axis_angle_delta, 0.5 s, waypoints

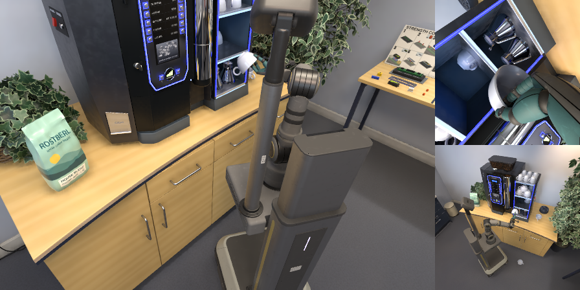R 489 -15 1177, 59 50 63, 48 42 -77, 0, tips 13 32 105, 15 44 105, 4 43 104. Base. Camera -634 460 1667, 74 -21 -64, -25 -97 3

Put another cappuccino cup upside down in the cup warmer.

position: 6.6 2.2 1.7; rotation: 0.64 -0.77 -0.05 36.7; thumb: 0.2 2.1 -0.9; index: 0.1 -1.5 -0.7; middle: 0.0 -0.4 -0.2
base: 0.0 0.0 0.0
